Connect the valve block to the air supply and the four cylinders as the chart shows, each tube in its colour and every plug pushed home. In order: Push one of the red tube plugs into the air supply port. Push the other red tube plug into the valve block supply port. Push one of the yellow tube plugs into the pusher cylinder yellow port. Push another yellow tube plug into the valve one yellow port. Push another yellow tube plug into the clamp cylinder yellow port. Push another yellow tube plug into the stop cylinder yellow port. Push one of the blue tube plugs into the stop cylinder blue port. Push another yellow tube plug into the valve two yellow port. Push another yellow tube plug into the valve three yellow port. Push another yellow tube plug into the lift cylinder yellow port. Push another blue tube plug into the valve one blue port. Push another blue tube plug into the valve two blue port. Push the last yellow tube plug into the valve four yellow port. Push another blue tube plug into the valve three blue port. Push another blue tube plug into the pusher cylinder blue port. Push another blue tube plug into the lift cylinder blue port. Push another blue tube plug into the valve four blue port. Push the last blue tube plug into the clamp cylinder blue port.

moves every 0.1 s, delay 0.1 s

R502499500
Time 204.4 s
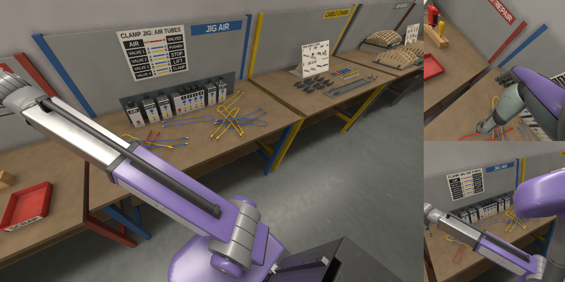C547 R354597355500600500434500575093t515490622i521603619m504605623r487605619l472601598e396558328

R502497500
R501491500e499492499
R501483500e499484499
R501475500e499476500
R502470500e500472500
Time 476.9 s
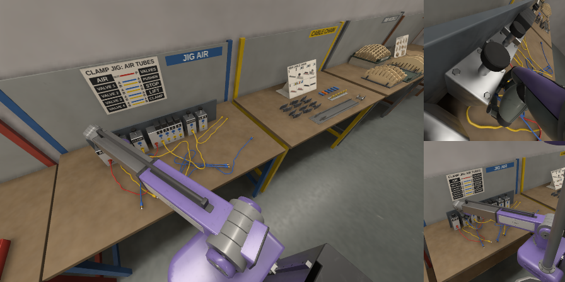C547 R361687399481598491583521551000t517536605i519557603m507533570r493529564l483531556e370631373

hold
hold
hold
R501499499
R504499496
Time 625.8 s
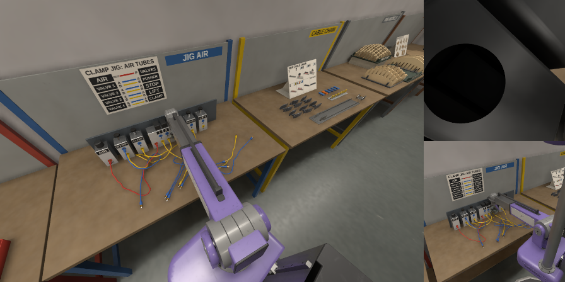C547 R434697442453585476574553541011t518527605i517571606m507534579r492530572l482531563e450637417

Rt499500499i500498499m499502507r500501503l500501505
Rm499502505r500501503l500501504
Rr500501503l500501502
R502493498m500501502r500501502l500501502
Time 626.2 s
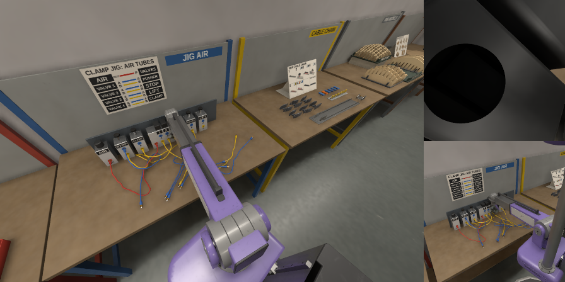C547 R434697442453585476574553541011t517526604i517570605m506536585r491531577l482532568e450637417

R503485497l500501502
R510476493501501499500
R519471489501502498500
R534475490502505497500
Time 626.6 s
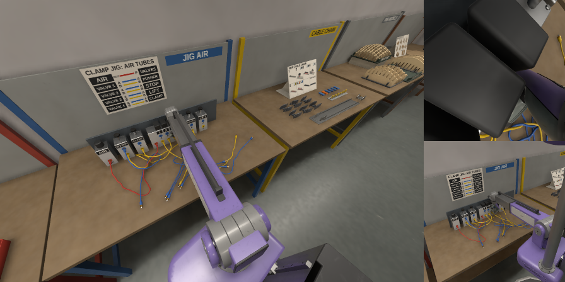C547 R437690440453585477575552540011t517527604i518570605m506536587r491532578l482533570e452631414

R548485496503508495500l500500501
R558494502504511493500
R561500506504512491500
R562502507504512491500
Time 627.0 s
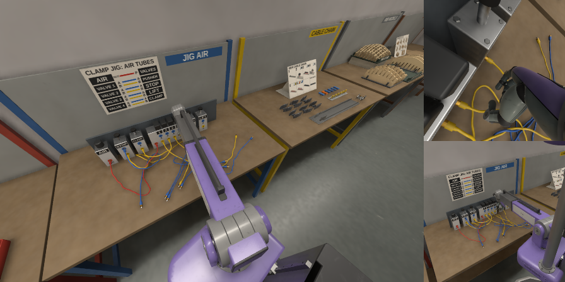C547 R456687440458590486583544533012t517527604i518570605m506536587r491532578l482532570e465628411

R562502506504512490500
R561501505503512490500
R560501505503512490500
R560501506502512491500
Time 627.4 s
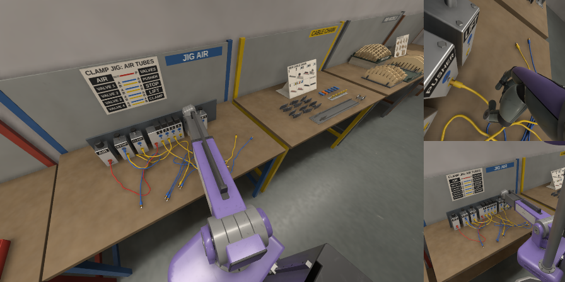C547 R479688443467594496592533521012t517527604i518570605m506536587r491532578l482532570e478629411

R562502506502512490500
R561503506502512490500
R558505505502512490500
R558507505502512490500
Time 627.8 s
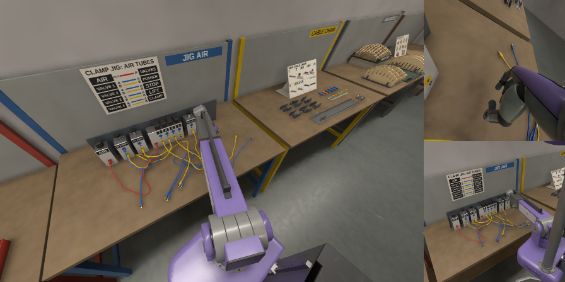C547 R502689445478598503597522507012t517527604i518570605m506536587r491532578l482532570e491632414

R558509505501512490500
R560510506500512490500
R560509507500512490500
R556509507500511490500
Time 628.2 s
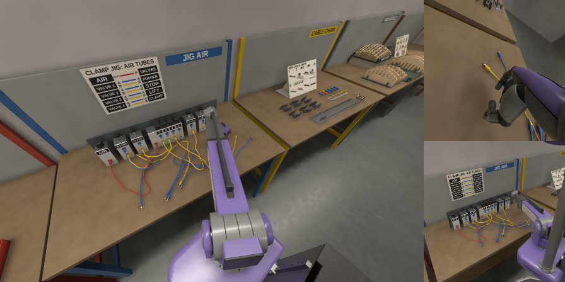C547 R524692447490599506599510492012t517527604i518570605m506536587r491532578l482532570e503637418

R550509506500510491500
R540507505500508493500
R530505503500506495500
R519503501500503496500
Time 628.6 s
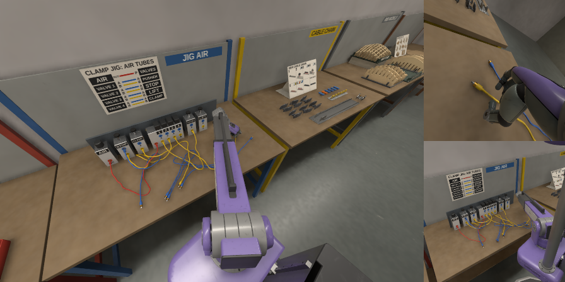C547 R540695450500600506598501481012t517527604i518570605m506536587r491532578l482532570e513641423

R509502500
hold
hold
hold
R501503503
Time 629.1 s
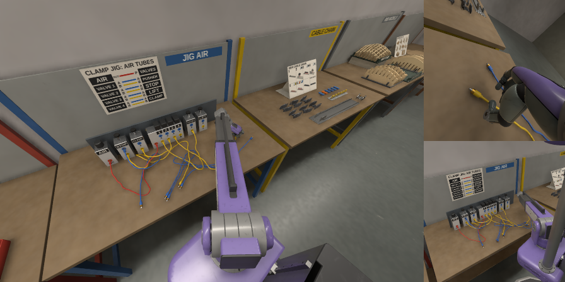C547 R543696450502600506598499480012t517527604i518570605m506536587r491532578l482532570e514642424

R503508508499499499500
R505514513499499498500
R506518517499498498500
R506520516500499498500
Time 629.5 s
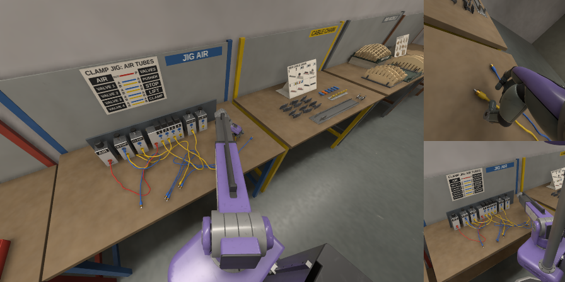C547 R544700454504600505598497481012t517527604i518570605m506536587r491532578l482532570e515647428

R505520512
R503516506
R501512503
R501508501500499500500
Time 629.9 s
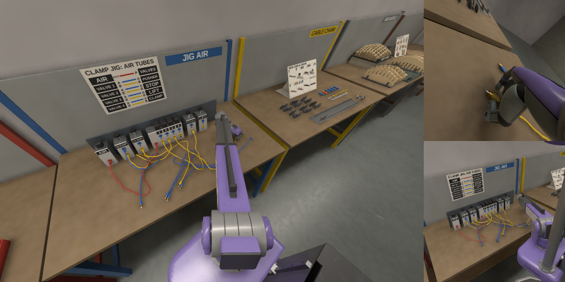C547 R546707457505600505598496482012t517527604i518570605m506536587r491532578l482532570e515653432

R500505500
R500502499
R500501499
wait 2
R500502496t500501500i500498500
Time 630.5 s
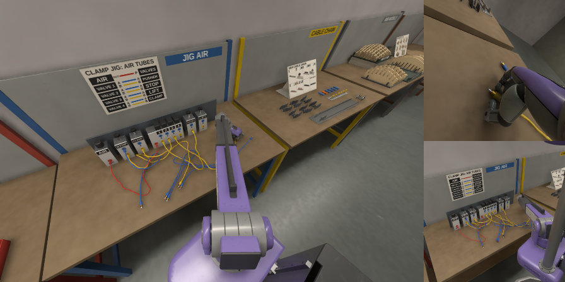C547 R546709458505600505598496483011t517527603i518570605m506536587r491532578l482532570e515654432

R499503493t500504501i500495500
R499503493
Ri500496500
Rt499502501i500496500
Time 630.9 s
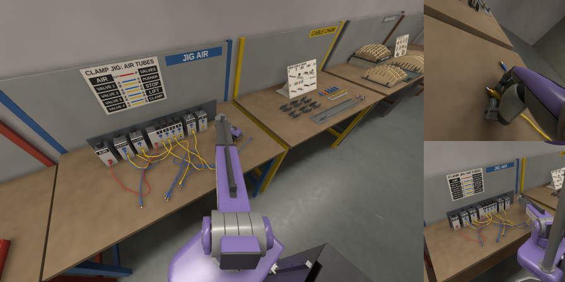C547 R545709456505600505598496483005t518531603i518565605m506536587r491532578l482532570e515654431

Ri501496500
Rt499502501i501496500
Rt500503501i501496499
Ri500495499
Rt499503501
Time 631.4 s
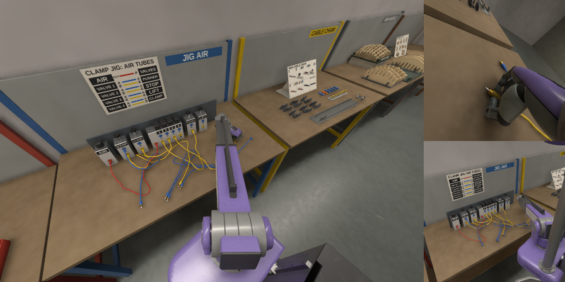C547 R545709456505600505598496483000t518533603i519560604m506537587r491532578l482532570e515654431

R501502499t500501500i500497499m500500499
Rt501508497i502492495m500498496r500499496l501499497
Rt501514493i503487491l502499496
R500498499t501514493i503486490m500498496r500499496
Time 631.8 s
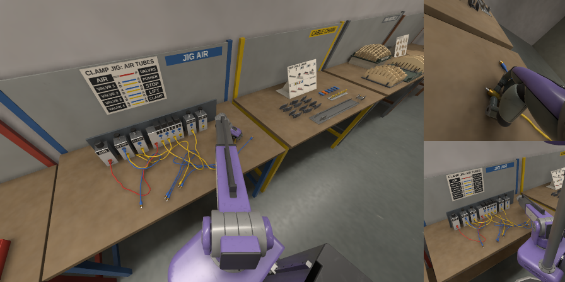C547 R545709456505600505598496483000t518535602i519559603m506536585r492531576l482532569e515654430

R500492499t501515493i503484490m500498496r500499496l502500496
R498481497501499500500m500498496r500499496l501500496
R496469493501497501500t502515492m500499496r500499496
R489461485502493503500t502515491m501499496r500499496l501499496
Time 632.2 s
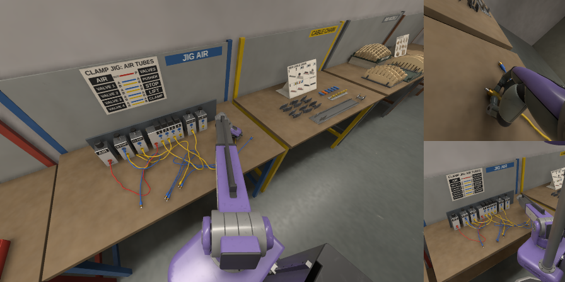C547 R545705455505600505599496483000t517536604i519558604m506533580r492530572l483531563e515649428

R480457477504489506500m501499496r500499496l501500496
R468463474505484509500m500499496r500499496l501500496
R457473477506480511500m500499496r500499496
R448486483505478513500m500499496r500500496l500500498
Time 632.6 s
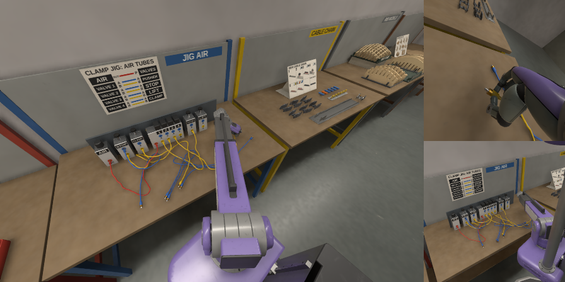C547 R536691448495599510600505499000t517536604i519558604m507532575r492529568l484531559e511635412

R443497488505477514500
R441506494503478514500m500500497r500500497
R442513499502480513500
R447519510501483511500
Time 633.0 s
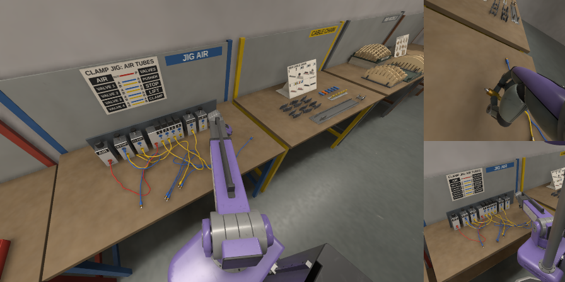C547 R515690444476596511594520528000t517536604i519558604m507532571r492529565l483531557e503634402

R453522523501485509500
R461521531500488506500
R471516532500492503500
R480512527500495501500
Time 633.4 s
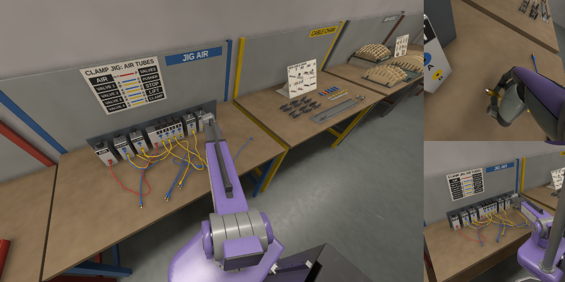C547 R498697452465594506585529544000t517536604i519558604m507532571r492528565l483531557e496640410

R486508520
R491505512501498500500
hold
R499500501
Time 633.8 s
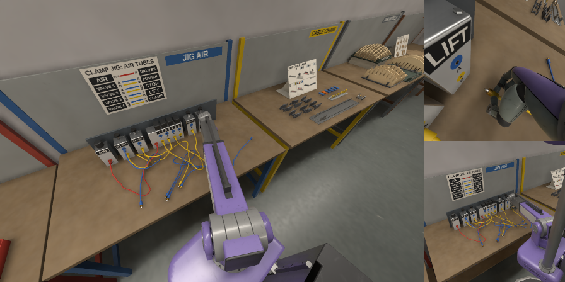C547 R492700459465594505583529548000t517536604i519558604m507532571r492528565l483531557e492642415

R500499500
hold
hold
hold
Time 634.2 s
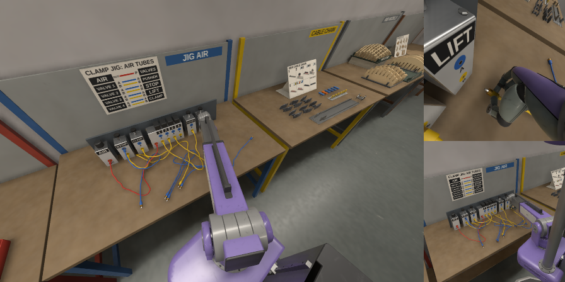C547 R492701459465594505583529548000t517536604i519558604m507532571r492528565l483531557e492642415

Rt503515489i503485489m500501499r500500498
hold
R500499501499500500500
R496497507496500498500
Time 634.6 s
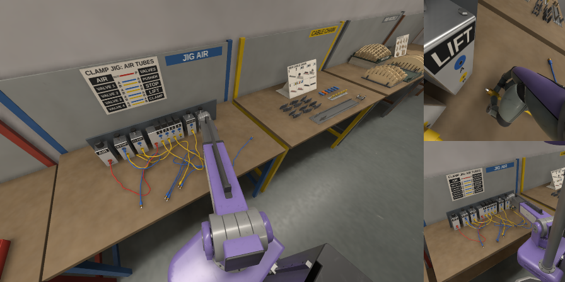C547 R492701459465594505583529548000t518537603i519558604m507533570r492528564l483531556e492642416

R492495514492500496500
R488495519491501495500
R488496520491501495500
R490497516493500496500
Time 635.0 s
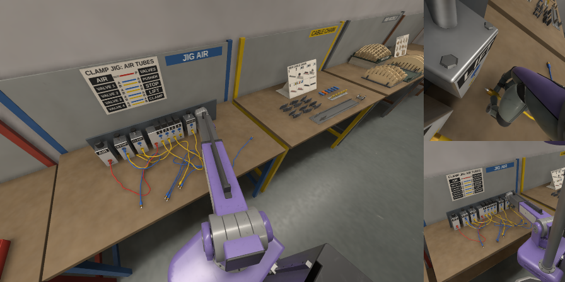C547 R489699465470595495585529544000t518537603i519558604m507533570r492528564l483531556e486640427

R493497512495500497500
R496498507
R498498503
R499499501
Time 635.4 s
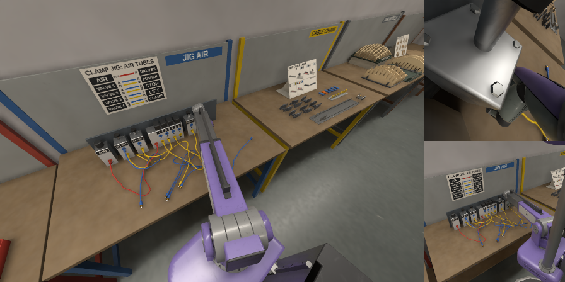C547 R487699468473596491586529543000t518537603i519558604m507533570r492528564l483531556e483640433

hold
hold
hold
hold
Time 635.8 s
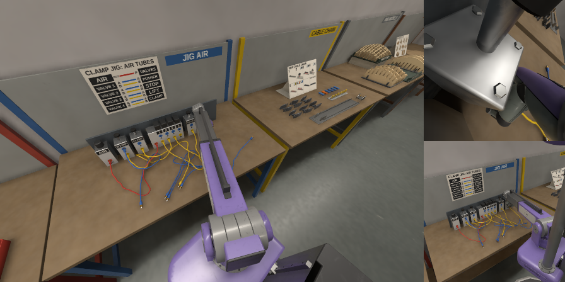C547 R486699468473596491586529543000t518537603i519558604m507533570r492528564l483531556e483640433

R500498501
R500498503
R499498504
R498499504
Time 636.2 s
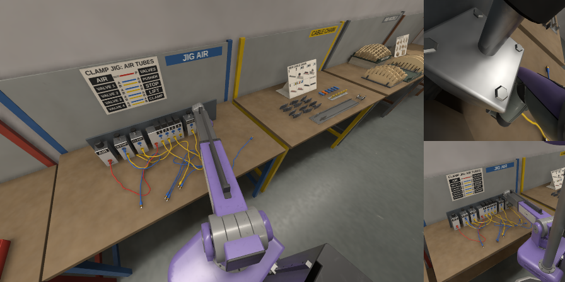C547 R486699469473596491586529543000t518537603i519558604m507533570r492528564l483531556e483639434

R498499504
R498499504
R500498502
hold
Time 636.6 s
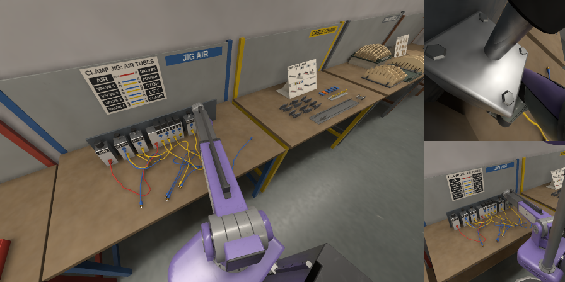C547 R486699471473596491586529543000t517537604i519558604m507533570r492528564l483531556e482640435

R500499501
R499499502
hold
hold
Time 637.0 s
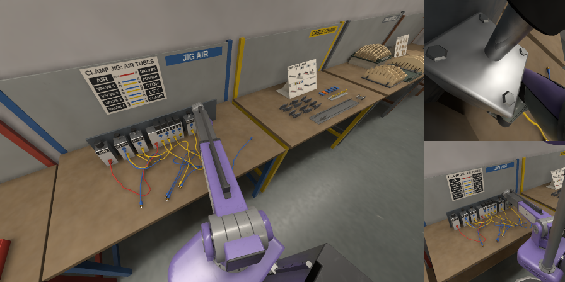C547 R486699471473596491586529543000t517537604i519558604m507533570r492528564l483531556e482640436

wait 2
R499499502
R499498503499499500500
R499498503497499499500
R498498503497500498500
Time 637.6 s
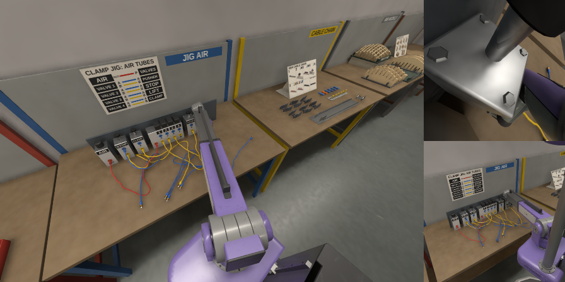C547 R486699471473596490586529543000t516537604i519559604m507533570r492528564l483531556e482639437

R498498503499503499500
R498499502501503500500
R499499503503500501500
R499500503503497502500
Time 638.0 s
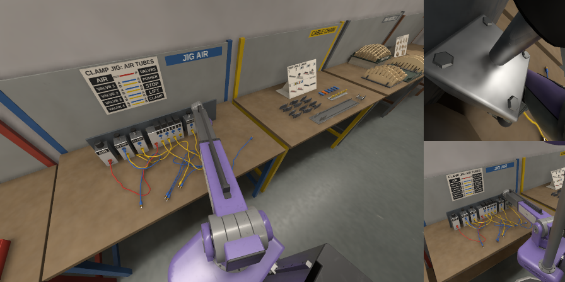C547 R485698471473596490587528540000t516537604i519559604m507533570r492528564l483531556e481639437

R499500504504495502500
R499500503503497502500t505515488i503485490
R498500503503501502500
R498499503501503501500
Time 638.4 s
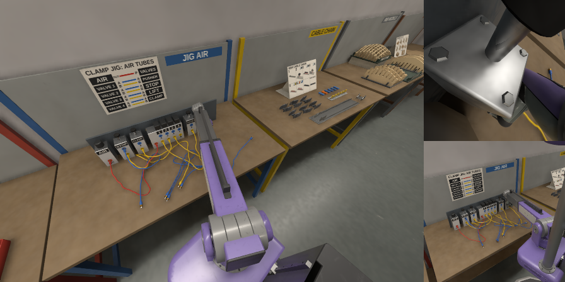C546 R485699471471596493585529545000t516537604i519559604m507533570r492528564l483531556e483640435

R498498503498502499500
R498498504497500498500
hold
R498499503499499499500
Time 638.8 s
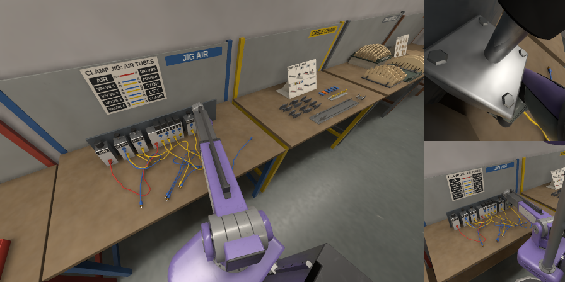C546 R485699472472596492586529543000t516537604i519559604m507533570r492528564l483531556e482640436

hold
hold
hold
R498499504
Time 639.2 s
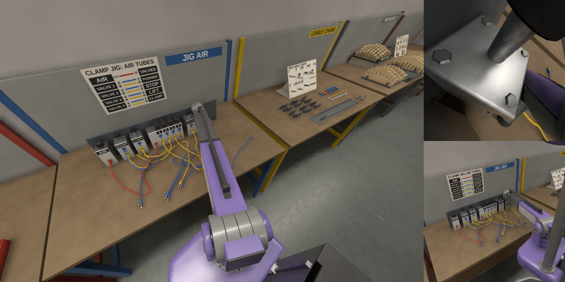C547 R485699471473596491586528543000t516537604i519559604m507533570r492528564l483531556e482640436

hold
R497500505502501502500
R497501505504501503500
R498501504503498502500
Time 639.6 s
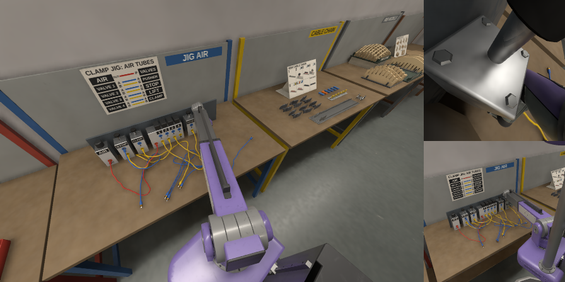C546 R485699472471596493586529543000t516537604i519559604m507533570r492528564l483531556e482640436

R500499504501496500500
R499498504498498498500
R498498504496502498500
R497498504495504497500
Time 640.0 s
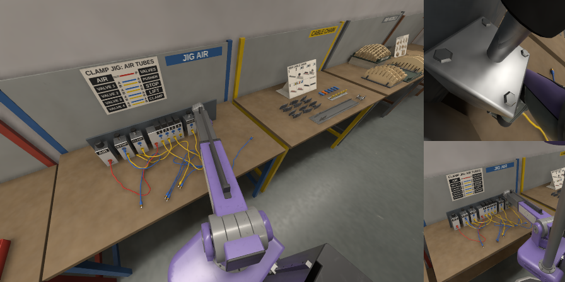C546 R485699472472596493585529545000t516537604i519559604m507533570r492528564l483531556e482640437

R497498504496504497500t506516488i503485491
R498498505496501498500
R499498505498497499500
R499499506500497500500t503514490i503483487
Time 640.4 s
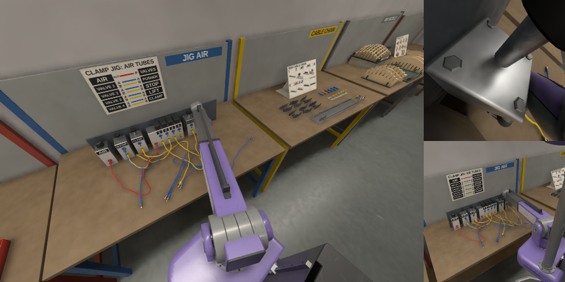C546 R484698472474596489587529540000t516537604i519559605m507533570r492528564l483531556e480639439

R498500505503498501500
hold
R498499504501500501500
hold
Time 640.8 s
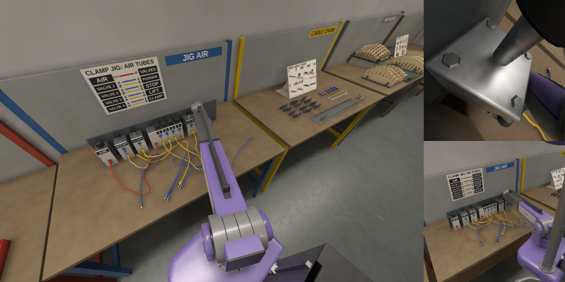C546 R484699473473596491586528543000t515537604i520559604m507533570r492528564l483531556e481640438

hold
R501499500
R503499497
R503499496
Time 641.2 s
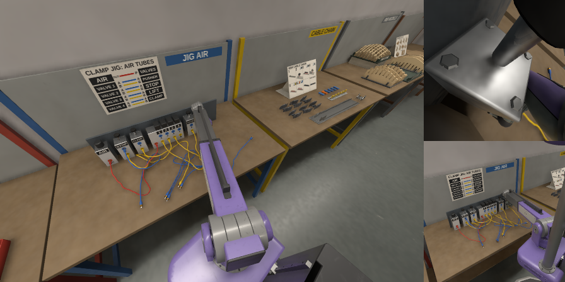C546 R485699472472596491586529543000t516537604i520558604m507533570r492528564l483531556e482640437

Ri503484489
hold
hold
R501499499
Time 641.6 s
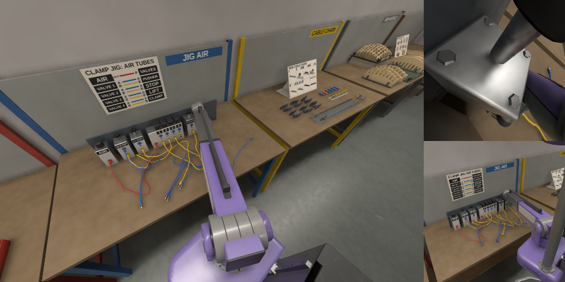C547 R485699471472596491586529543000t517537604i519558604m507533570r492528564l483531556e482639436

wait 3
Rt501509494i502490494r500500499
R502498498t500502499i500498499r500500499
R503498498t500499500i500501500r499500500
Rr499500500
